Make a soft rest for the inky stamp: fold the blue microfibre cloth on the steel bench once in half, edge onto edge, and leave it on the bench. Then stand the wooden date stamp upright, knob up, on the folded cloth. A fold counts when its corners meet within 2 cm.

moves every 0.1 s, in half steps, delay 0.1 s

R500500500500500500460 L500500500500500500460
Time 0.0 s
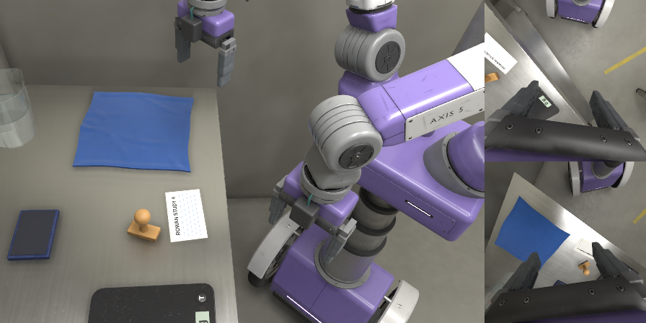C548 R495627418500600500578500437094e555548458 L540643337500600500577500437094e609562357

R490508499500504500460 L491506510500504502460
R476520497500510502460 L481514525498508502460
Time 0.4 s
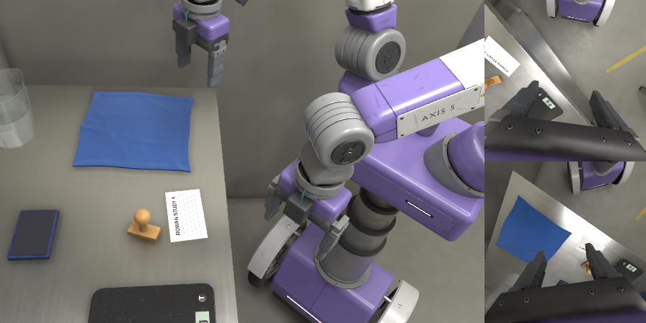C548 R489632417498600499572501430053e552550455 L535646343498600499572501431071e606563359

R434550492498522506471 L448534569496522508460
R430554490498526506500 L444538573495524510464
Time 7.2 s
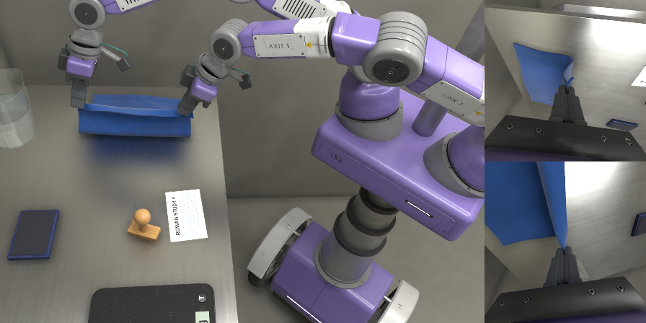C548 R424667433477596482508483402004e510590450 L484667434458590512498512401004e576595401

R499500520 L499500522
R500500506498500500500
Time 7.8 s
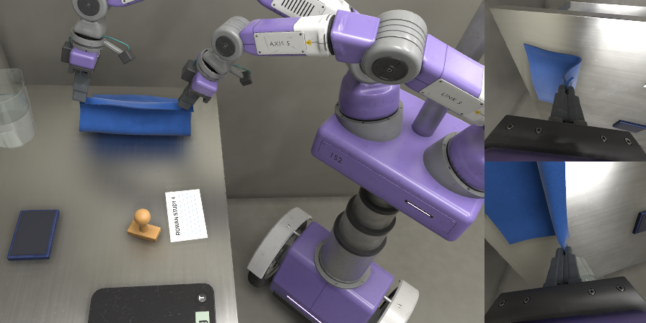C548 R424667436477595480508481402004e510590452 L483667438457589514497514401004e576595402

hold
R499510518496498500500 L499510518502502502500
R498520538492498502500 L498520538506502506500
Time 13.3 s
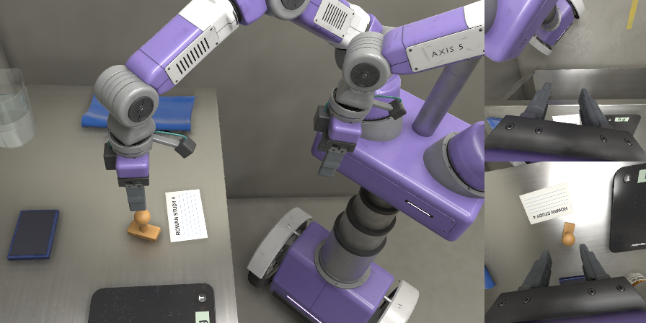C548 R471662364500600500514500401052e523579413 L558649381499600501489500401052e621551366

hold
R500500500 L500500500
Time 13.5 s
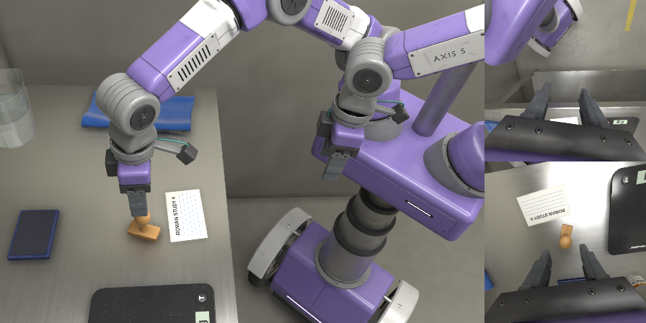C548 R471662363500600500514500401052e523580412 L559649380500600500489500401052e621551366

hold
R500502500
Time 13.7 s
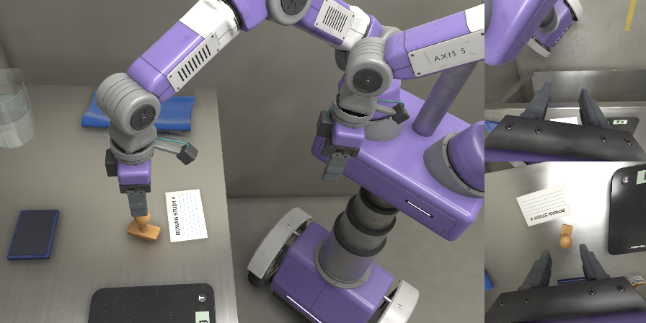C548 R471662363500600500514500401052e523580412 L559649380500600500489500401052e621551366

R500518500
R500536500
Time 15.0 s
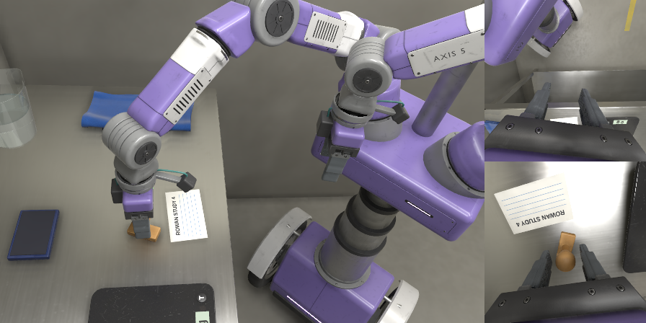C548 R471681363501600500514500401052e519588410 L559649380500600500489500401052e621551366

R500500500500500500460
R500500500500500500460
hold
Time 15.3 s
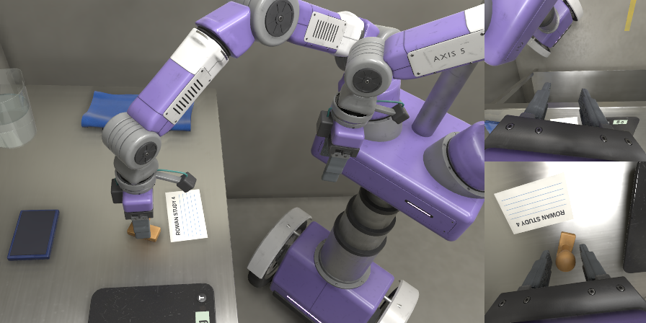C548 R471681363501600500514500401047e519588410 L559649380500600500489500401052e621551366

R500500500500500500460
R500500500500500500468
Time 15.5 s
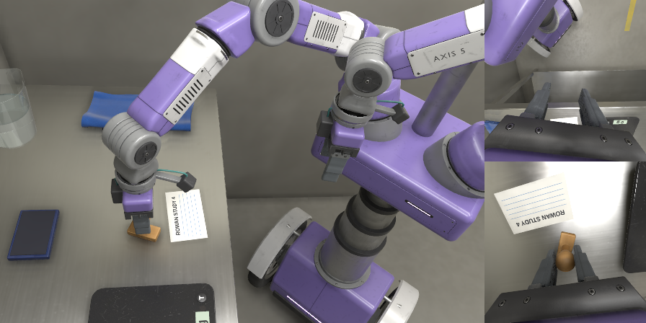C548 R471681363501600500514500401030e519588410 L559649380500600500489500401052e621551366

hold
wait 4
R497480510
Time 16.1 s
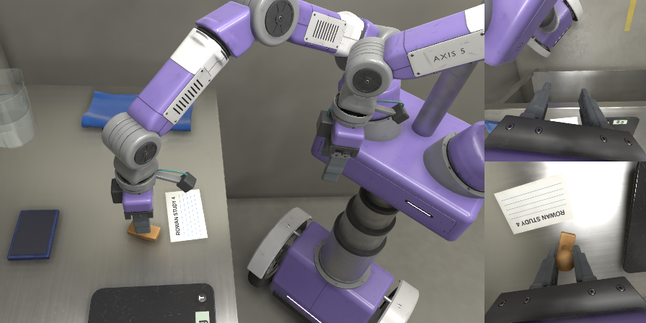C548 R471681363501600500514500401029e518588410 L559649380500600500489500401052e621551366

R495460524
R491446546
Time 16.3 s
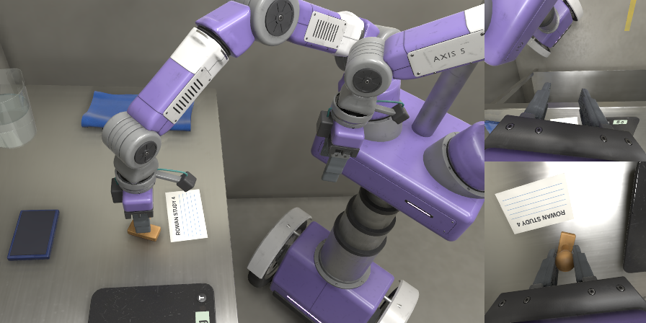C548 R470677366500600500515500401029e519585412 L558649380500600500489500401052e621551366

R490444568
R485454587
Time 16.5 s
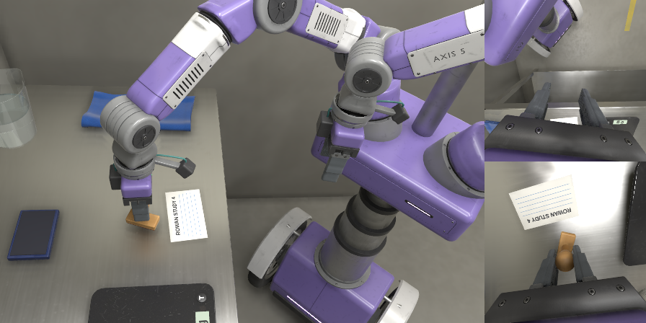C548 R469672370500600500514500401029e520580417 L559649380500600500489500401052e621551366

R482470601
R482484607
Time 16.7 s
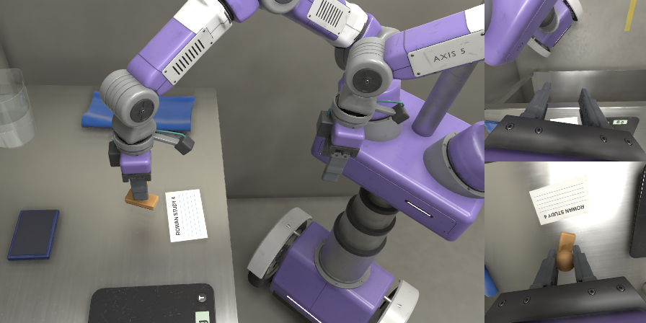C548 R468668380500600500515500401029e521576424 L559649380500600500489500401052e621551366

R482494609500500500500
R482498609
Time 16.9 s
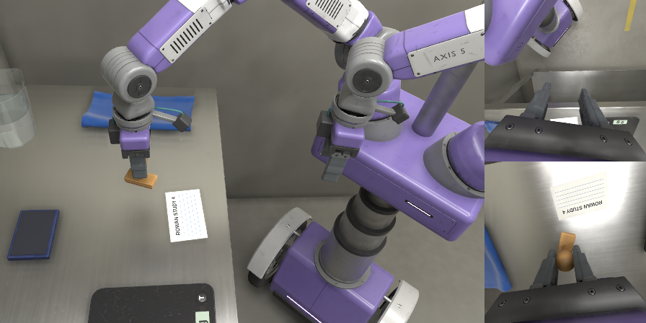C548 R465667395500600500515500401029e521573431 L559649380500600500489500401052e621551366

R482498609
R482496609
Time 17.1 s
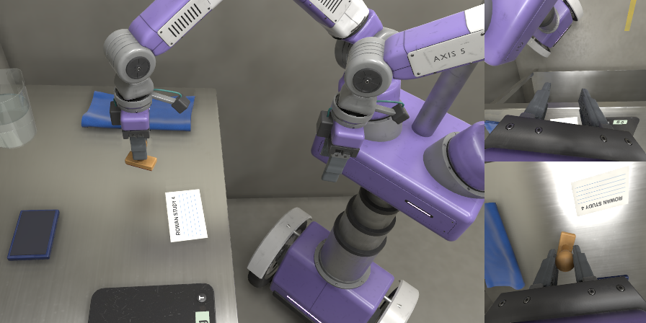C548 R463667407500600499515499401029e522571437 L559649380500600500489500401052e621551366

R481496611
R482500609
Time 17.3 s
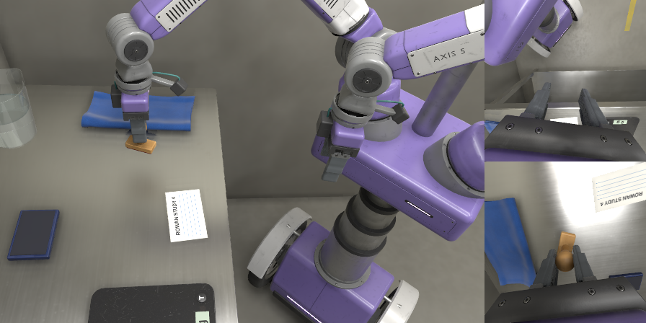C548 R462666416500600499515499401029e522570442 L559649380500600500489500401052e621551366

R482504607
R480512603
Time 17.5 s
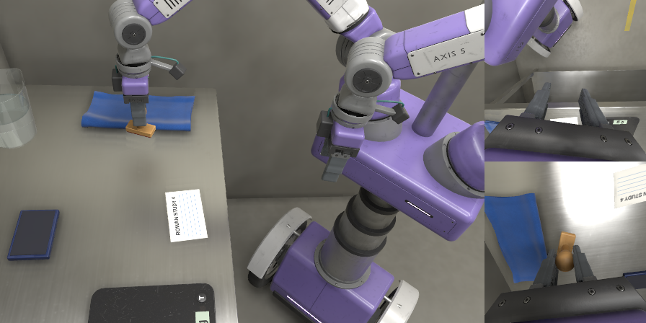C548 R460667430500600500515499401029e522570447 L559649380500600500489500401052e621551366

R482518597
R485524581
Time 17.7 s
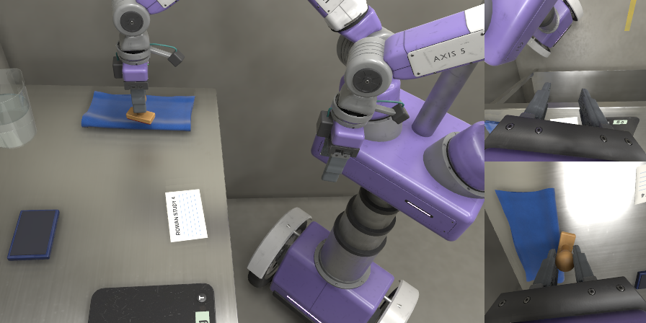C548 R458668439501600499515499401029e521572451 L559649380500600500489500401052e621551366

R488526565
R491522550
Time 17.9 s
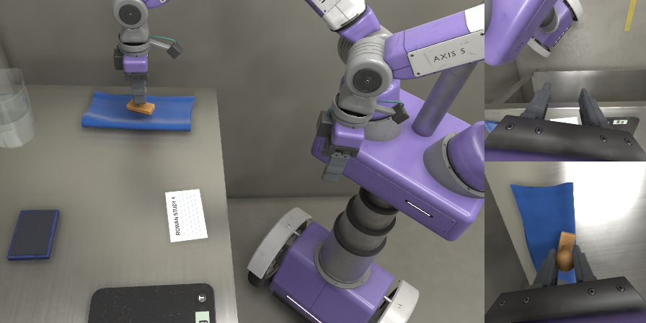C548 R457671447501600499515499401029e520574453 L559649381500600500489500401052e621551366

R494518534
R497510518
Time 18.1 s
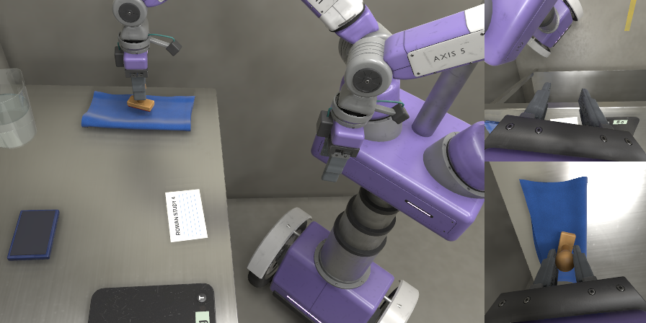C548 R456673452501600500515499401029e519575455 L559649380500600500489500401052e621551366

hold
hold
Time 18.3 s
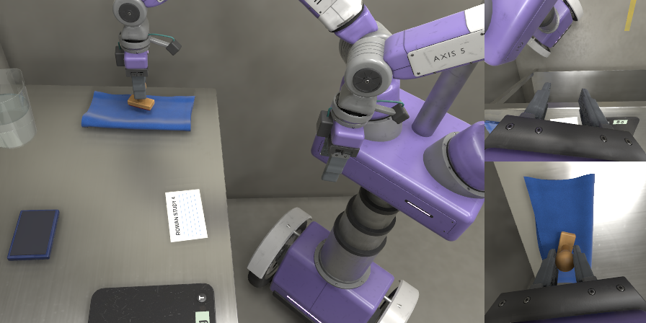C548 R456674453500600500515499401029e519575455 L559649381500600500489500401052e621551366

hold
R502512500
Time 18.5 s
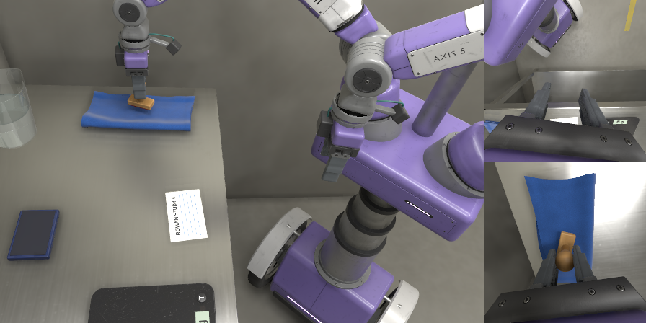C548 R456674453500600500515500401029e519575455 L559649380500600500489500401052e621551366

R502522500
R500526500
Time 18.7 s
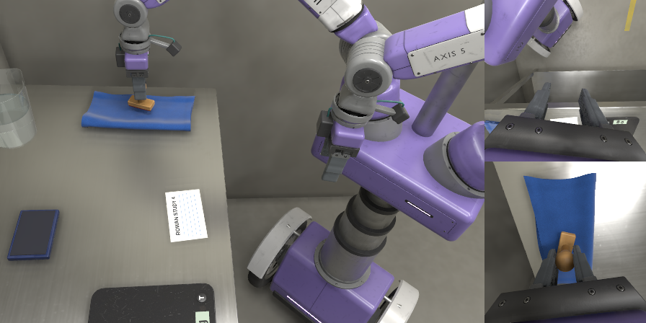C548 R456676453500600500515500401029e518576455 L559649380500600500489500401052e621551366

R500522498
hold
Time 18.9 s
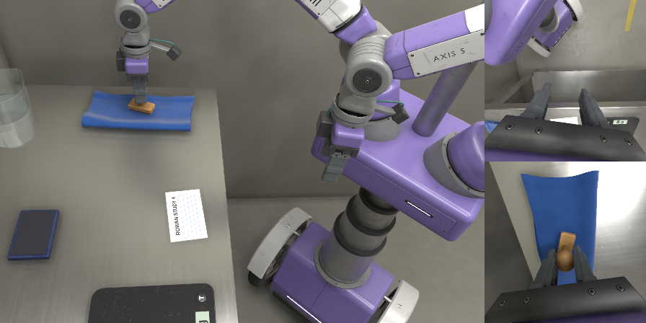C548 R456679453501600500515500401029e517577455 L559649380500600500489500401052e621551366

R500502500
R500500500
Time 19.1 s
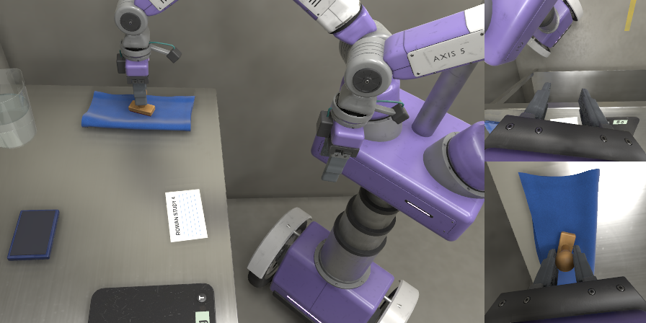C548 R456679453500600500515500401029e517578455 L559649380500600500489500401052e621551366

hold
R500500500500500500531
R500500500
hold
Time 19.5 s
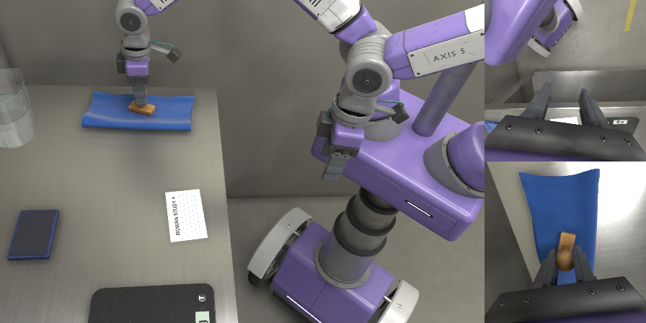C548 R456679453500600500514500401029e517578455 L559649380500600500489500401052e621551366

hold
hold
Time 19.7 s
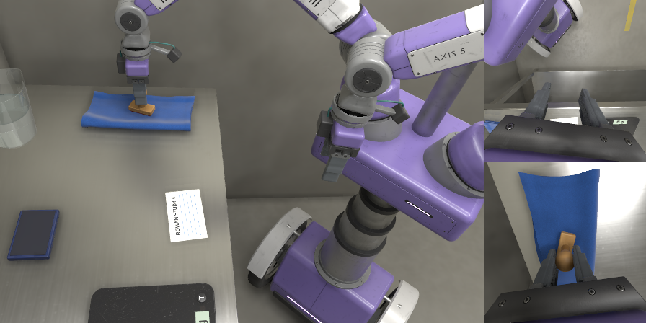C548 R456679453500600500514500401039e517578455 L559649380500600500489500401052e621551366

hold
hold
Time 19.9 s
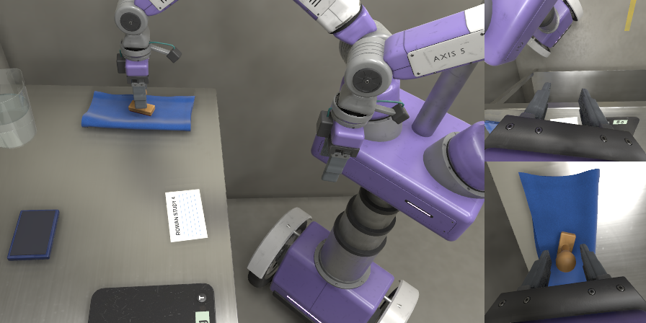C548 R456679453500600500514500401060e517578455 L559649380500600500489500401052e621551366

hold
R500498500
R500482500
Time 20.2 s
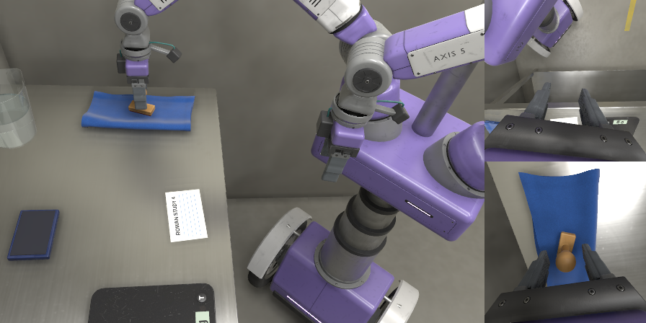C548 R456678453501600500514500401060e517578455 L559649380500600500489500401052e621551366

R500464500
R502442500
